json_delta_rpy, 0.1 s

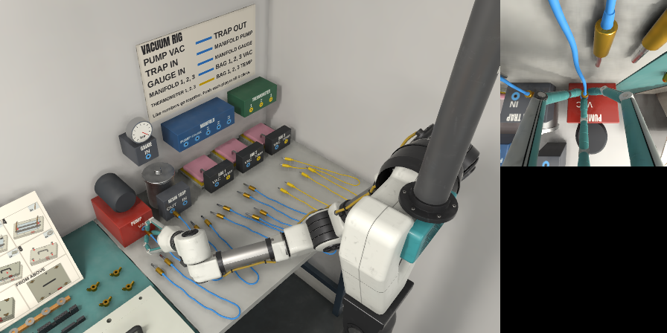R 719 78 37, 85 -6 -53, 32 85 42, 13, tips 0 -11 200, 12 8 200, -11 7 199. Base. Camera -149 555 1101, 51 -57 -64, -74 -67 0

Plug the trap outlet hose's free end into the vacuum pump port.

{"arm": {"position": {"x": -0.1, "y": 0.5, "z": 0.0}, "grip": 0.10, "thumb": {"thumb_x": 0.0, "thumb_y": -1.6, "thumb_z": 0.1}, "index": {"index_x": 1.1, "index_y": 0.5, "index_z": 0.2}, "middle": {"middle_x": -1.4, "middle_y": 0.6, "middle_z": 0.2}}}
